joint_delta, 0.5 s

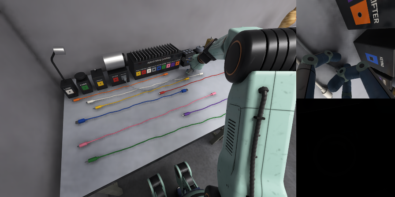R joints 34 23 84 41 31 -7, 616 -325 21, 61 -12 -79, 43 -78 45, 24, tips 0 -19 140, -18 -10 95, -15 13 145. Torso joints 45. Base. Camera 89 181 466, 62 -24 -75, -37 -93 0

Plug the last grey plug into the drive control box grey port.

R514482534529498461501t500500500i500500500m498498500
